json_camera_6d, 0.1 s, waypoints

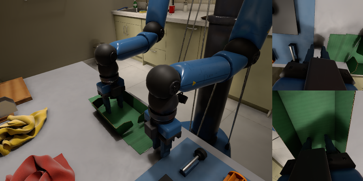R -89 68 682, 6 84 53, -79 36 -49, 46. L 73 168 486, 6 84 53, -54 -42 73, 26. Base. Camera 1229, -6 -84 -53
{"right": {"position": [-0.089, 0.068, 0.682], "rotation": [0.604, 0.395, -0.692, -0.795, 0.363, -0.487], "gripper": 0.046}, "left": {"position": [0.073, 0.168, 0.486], "rotation": [-0.842, 0.332, -0.426, -0.536, -0.422, 0.731], "gripper": 0.026}, "base": [0.000, 0.000, 0.000]}

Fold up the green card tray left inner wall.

{"right": {"position": [-0.085, 0.082, 0.693], "rotation": [0.602, 0.391, -0.696, -0.796, 0.363, -0.484], "gripper": 0.046}, "left": {"position": [0.072, 0.170, 0.486], "rotation": [-0.844, 0.329, -0.424, -0.534, -0.427, 0.730], "gripper": 0.026}, "base": [0.000, 0.000, 0.001]}
